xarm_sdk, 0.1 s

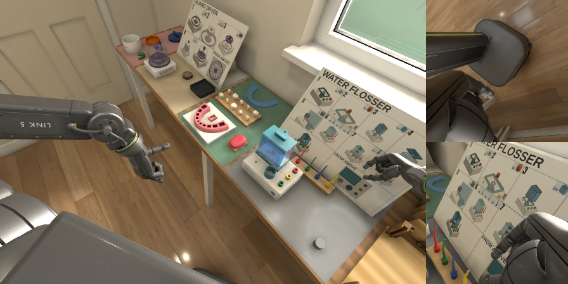R 540 -262 176, 1 50 -87, 100 -3 0, 12, tips 12 22 105, 12 57 106, 5 37 62, -9 34 55, -18 32 50. L 350 265 185, 62 -42 -66, 76 9 65, 61, tips 13 11 103, 13 -89 104, 5 -37 62, -9 -33 56, -18 -33 50. Base. Camera 122 28 685, 56 22 -80, 37 -93 0
right.set_servo_cartesian([540.2, -262.3, 175.8, -179.7, -29.8, 88.0])
right.set_gripper_position(127)
right.move_thumb(12.4, 22.0, 104.6)
right.move_index(12.5, 56.7, 105.6)
right.move_middle(5.2, 36.6, 62.3)
right.move_ring(-8.5, 33.9, 55.5)
right.move_little(-18.2, 32.4, 50.5)
left.set_servo_cartesian([350.0, 265.5, 184.7, 135.5, 22.3, 76.6])
left.set_gripper_position(641)
left.move_thumb(12.7, 10.6, 103.2)
left.move_index(12.9, -88.9, 103.9)
left.move_middle(5.3, -36.6, 62.5)
left.move_ring(-8.7, -33.3, 55.9)
left.move_little(-17.7, -32.9, 50.2)
base.move(0.0, 0.0, 0.0)

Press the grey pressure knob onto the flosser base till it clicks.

right.set_servo_cartesian([540.2, -262.4, 175.5, -179.7, -29.8, 88.0])
right.set_gripper_position(123)
right.move_thumb(12.4, 21.6, 104.6)
right.move_index(12.4, 56.3, 105.5)
right.move_middle(5.2, 36.8, 62.2)
right.move_ring(-8.6, 33.9, 55.6)
right.move_little(-17.8, 32.9, 50.2)
left.set_servo_cartesian([376.2, 219.8, 164.3, 156.0, 54.0, 131.0])
left.move_thumb(12.6, 10.3, 103.3)
left.move_index(13.1, -89.0, 104.1)
left.move_middle(4.9, -36.7, 62.7)
left.move_ring(-7.9, -33.4, 55.9)
left.move_little(-17.3, -32.9, 50.1)
base.move(0.0, 0.1, 0.0)
